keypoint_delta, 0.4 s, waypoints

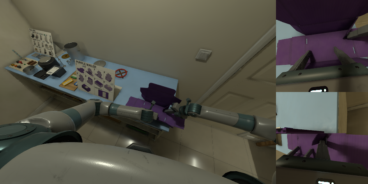R 244 740 330, -40 85 35, 72 52 -45, 0. L 100 746 331, 18 86 47, 93 0 -36, 104. Base. Head 12 54. Camera 765, 0 81 59, 100 0 0

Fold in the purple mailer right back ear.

R481501544503508487507506493 L500508500505502496497501501 B500500500 E499500
